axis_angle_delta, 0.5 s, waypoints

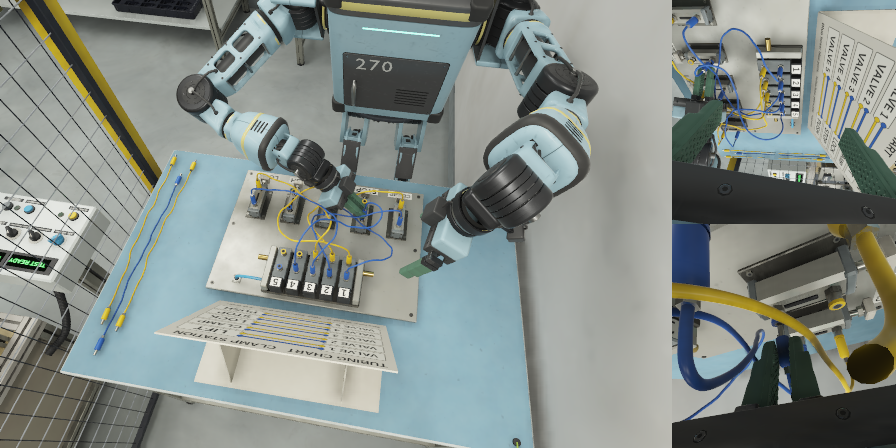R 404 -32 89, 12 69 -71, -98 17 1, 11. L 619 75 342, -9 -37 -93, 97 -25 1, 110. Base. Camera 943 -26 911, -51 -7 -86, -15 99 1

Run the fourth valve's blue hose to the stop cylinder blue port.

right position: -0.1 -0.6 -0.4; rotation: -0.91 -0.26 0.31 0.1; gripper: 0.0
left position: 0.0 0.0 0.1; rotation: 0.14 -0.99 -0.03 0.1
base: 0.0 0.0 0.0
